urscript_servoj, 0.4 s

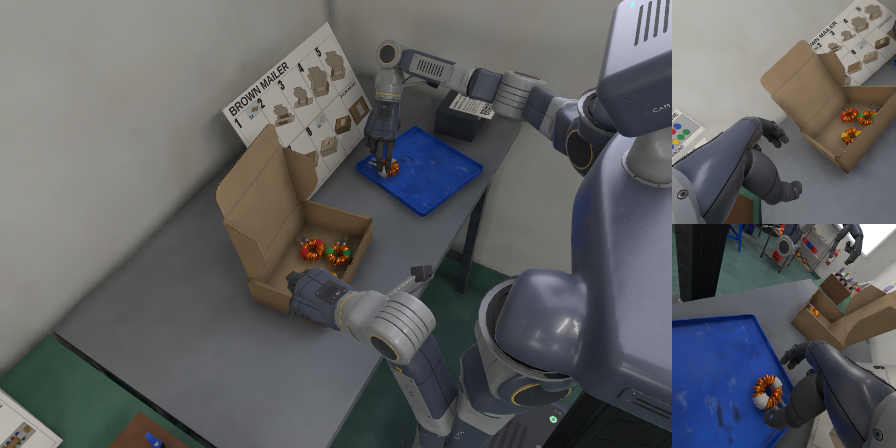R joints 43 71 -67 42 97 -102 -106, 531 -322 60, 0 0 -100, -26 97 0, 72, tips 15 3 124, 24 90 125, 6 90 126, -10 40 66, -21 39 60. L joints 34 17 -19 144 27 -102 -5, 396 198 198, 34 -7 -94, -92 20 -34, 60, tips 15 -9 124, 24 -84 125, 6 -85 125, -10 -41 66, -21 -39 60. Torso joints 559. Base. Camera 100 550 922, 38 -54 -75, -86 -51 -6
servoj([0.7586, 1.2477, -1.1757, 0.7311, 1.6843, -1.7868, -1.8543]) # right
rq_move(63) # right
set_thumb([0.015, 0.003, 0.124]) # right
set_index([0.024, 0.090, 0.125]) # right
set_middle([0.006, 0.090, 0.126]) # right
set_ring([-0.010, 0.040, 0.066]) # right
set_little([-0.021, 0.039, 0.060]) # right
servoj([0.5933, 0.2990, -0.3310, 2.5069, 0.4736, -1.7889, -0.0884]) # left
rq_move(95) # left
set_thumb([0.015, -0.009, 0.124]) # left
set_index([0.024, -0.084, 0.125]) # left
set_middle([0.006, -0.085, 0.125]) # left
set_ring([-0.010, -0.041, 0.066]) # left
set_little([-0.021, -0.039, 0.060]) # left
set_torso([0.559])
set_base([0.000, 0.000, 0.0000])

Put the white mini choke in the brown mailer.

servoj([0.7406, 1.2025, -1.1828, 0.6794, 1.6511, -1.7477, -1.9132]) # right
set_thumb([0.015, 0.002, 0.125]) # right
rq_move(96) # left
set_base([0.000, 0.000, -0.0003])
